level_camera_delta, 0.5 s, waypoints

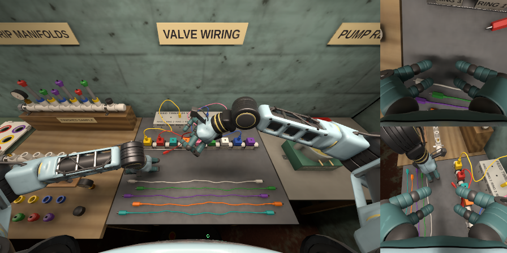R -20 373 265, -74 67 9, 14 2 99, 37, tips 19 -26 111, 19 26 111, -19 26 110, -19 -26 111. L -208 562 238, -15 96 22, 98 12 14, 35, tips 19 26 111, 19 -26 111, -19 -26 111, -19 26 111. Base. Head 0 49. Camera 589, 0 75 66, 100 0 0

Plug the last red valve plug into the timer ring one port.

R500500500500500500500t500500501i500500501m500501500r500501499 L570485549480519488502t500500501i500499500m500499500r500501500 B500500500
